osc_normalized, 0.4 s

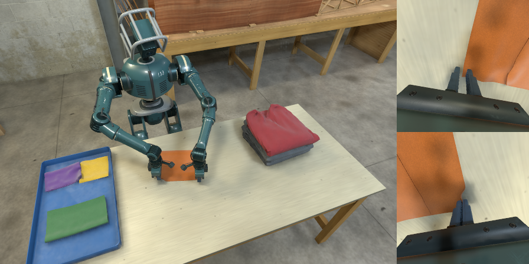R 522 -87 824, 0 0 -100, 96 -29 0, 2. L 596 125 814, -1 0 -100, -96 29 1, 16. Base. Camera 1325 -136 1938, -67 24 -70, 33 94 0

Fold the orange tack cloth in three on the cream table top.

[0.000, 0.000, 0.000, 0.000, 0.000, 0.000, 0.91, -0.007, 0.002, 0.039, 0.001, 0.004, -0.001, 0.39, 0.000, 0.000, 0.000]
